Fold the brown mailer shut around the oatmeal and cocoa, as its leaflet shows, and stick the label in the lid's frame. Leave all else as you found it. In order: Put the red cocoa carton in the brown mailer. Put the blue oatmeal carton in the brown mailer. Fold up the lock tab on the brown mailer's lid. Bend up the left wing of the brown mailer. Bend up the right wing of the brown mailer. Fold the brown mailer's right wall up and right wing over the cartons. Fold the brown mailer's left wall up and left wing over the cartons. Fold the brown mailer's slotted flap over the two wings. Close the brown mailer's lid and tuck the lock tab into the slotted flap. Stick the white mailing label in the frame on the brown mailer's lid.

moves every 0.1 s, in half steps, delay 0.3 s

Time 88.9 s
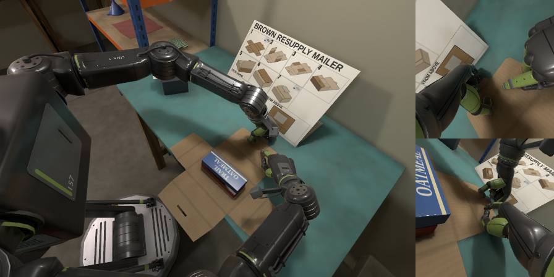C553 R553651326501595531504469595000t533578595i529610621m506540564r490537559l478538554e497605242 L549646358484599494408483464026t517481606i516422607m506457575r490460567l478461560e465583385

L490496491i501508500
L490498491
Li501509499
hold
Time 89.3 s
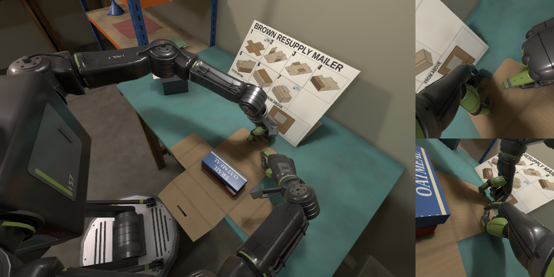C553 R553651326501595531504469595000t533578595i529609621m506540564r490537559l478538554e497605242 L548644357485599494408484464027t517481606i516422608m506457575r490460567l478461560e464582386

Ri496491503 Li501507499
L497504497
Li501503500
Li500501500
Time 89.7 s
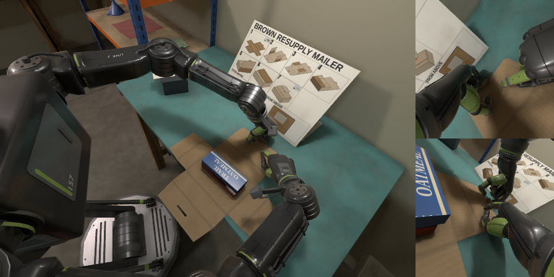C553 R553651326501595531504469595000t533578595i529610621m506540564r490537559l478538554e497605242 L547644356484599494408483464023t517481606i517428607m506457575r490460567l478461560e464582386

hold
Li499500500
L495502495i500499500
L494502492e503492497
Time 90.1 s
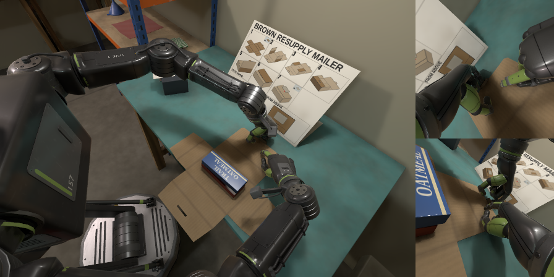C553 R553651326501595531504469595000t533578595i529610621m506540564r490537559l478538554e497605242 L547644356484599494408483464023t517481606i517429607m506457575r490460567l478461560e464582386

L492500490500498500500e500490498
L489498487
L487500486
L487502486
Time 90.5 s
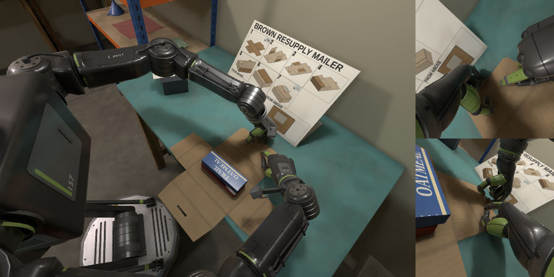C553 R553651326501595531504469595000t533578595i529610621m506540564r490537559l478538554e497605242 L546644356484599494408483464024t517481606i516426608m506457575r490460567l478461560e464581386

L487504486
L486506488i501504499
L490510491
L493512496i500501500
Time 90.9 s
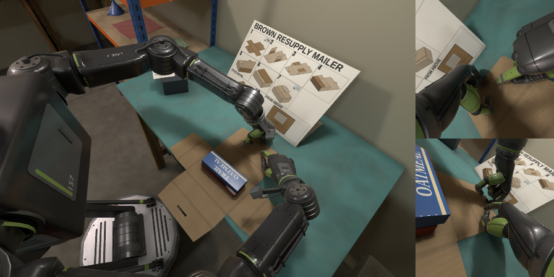C553 R553651326501595531504469595000t533578595i529610621m506540564r490537559l478538554e497605242 L544644353485599494409484463025t517481606i516425608m506457575r490460567l478461560e464581387

L497510497
L496506499i500500501
L496506499i500499501
Li500499502
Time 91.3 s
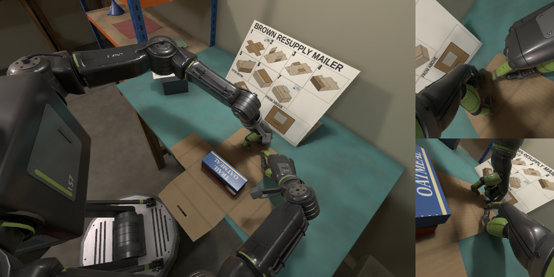C553 R553651326501595531505469595000t533578595i529610621m506540564r490537559l478538554e497605242 L543646352485599494408484463023t517481606i517428606m506457575r490460567l478461560e464581387

hold
Li500498502
Li499498502
Li499497502
hold
Li499497503
Li499497503
Li499496503
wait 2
Ri496490504 L498508500499500504500
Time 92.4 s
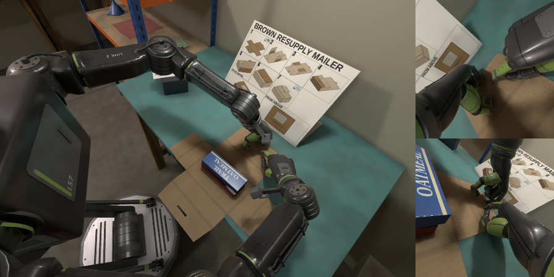C553 R553651326501595531505469595000t533578595i529610621m506540564r490537559l478538554e497605242 L543646351485599494408484463024t517481606i517427607m506457575r490460567l478461560e464581387

Li499495502
hold
Ri497492503
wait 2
L498506501i499495502
Ri497492503 L498500500
L496488499
R500514498 L494476499i499496502
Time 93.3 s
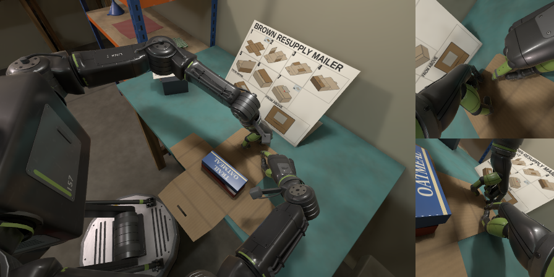C553 R553651326501595531505469595000t533578595i529611622m506540564r490537559l478538554e497605242 L542646351485599494409484463024t517481606i516426607m506457575r490460567l478461560e464581387

R500508500492500500500i497492502 L484466504500502500500
R500502500492498498500 L469464509500504500500i500501500
R500490500492496498500 L445474515500508500500i501504498
R498476500494496499500i497491502 L425486521500510500500e460482562
